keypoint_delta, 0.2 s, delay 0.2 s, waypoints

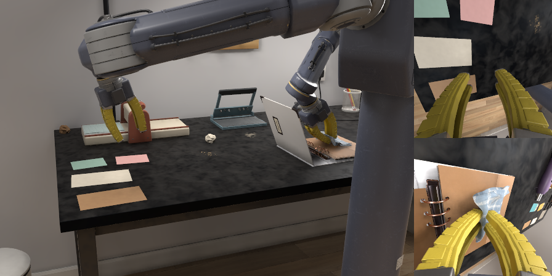R 438 459 1451, 52 83 22, 77 -56 31, 2. L -218 354 1164, 27 95 13, 86 -30 42, 51. Camera 1256, 0 30 95, 100 0 0

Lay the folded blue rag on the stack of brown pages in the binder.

R488493495472522489529480512 L500500500496501498504499502
